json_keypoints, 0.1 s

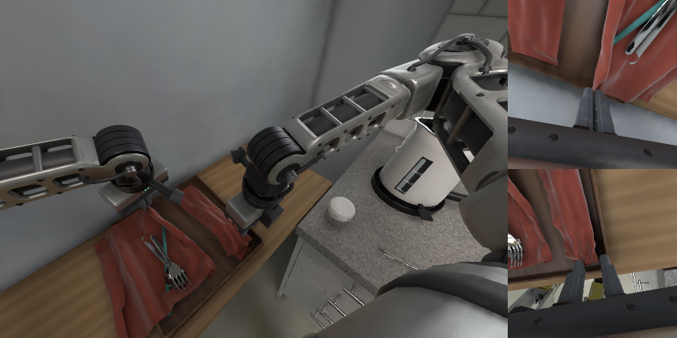R 305 -95 79, 12 16 -98, 39 -91 -10, 23. L 457 114 73, 30 21 -93, -58 82 0, 2. Base. Head -22 45. Camera 115 -30 449, 66 -27 -71, -38 -93 0
{"right": {"points": [291.5, -113.9, 196.8, 296.9, -75.1, 81.4, 313.9, -114.6, 77.0]}, "left": {"points": [420.7, 88.4, 184.8, 450.6, 123.1, 73.3, 463.3, 105.2, 73.3]}, "base": [0.0, 0.0, 0.000], "head": [-0.384, 0.785]}

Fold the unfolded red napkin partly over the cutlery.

{"right": {"points": [291.7, -113.9, 196.7, 297.1, -75.0, 81.3, 314.1, -114.5, 76.9]}, "left": {"points": [425.2, 80.7, 183.8, 454.6, 116.4, 72.5, 466.8, 98.0, 72.1]}, "base": [0.1, 0.0, 0.000], "head": [-0.383, 0.785]}
